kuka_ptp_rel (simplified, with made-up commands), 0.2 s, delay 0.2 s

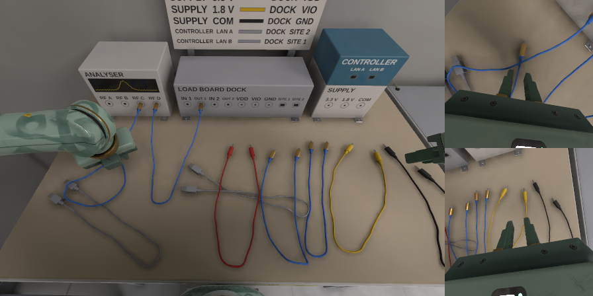R joints 70 100 -65 137 97 -78 64, 381 -401 130, 40 0 -92, 0 -100 0, 22. L joints 89 56 -101 127 84 -103 137, 446 269 33, 34 21 -92, 49 -87 -1, 23. Torso joints 307. Base. Head 0 54. Camera 152 0 473, 59 0 -80, 0 -100 0

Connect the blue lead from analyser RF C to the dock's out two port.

R: PTP_REL {A1 -0.01, A2 -0.05, A3 -0.01, A4 -0.06, A5 0.00, A6 -0.01, A7 -0.01}
L: PTP_REL {A1 -0.27, A2 -0.04, A3 0.33, A4 -1.66, A5 -0.43, A6 1.20, A7 -1.88}
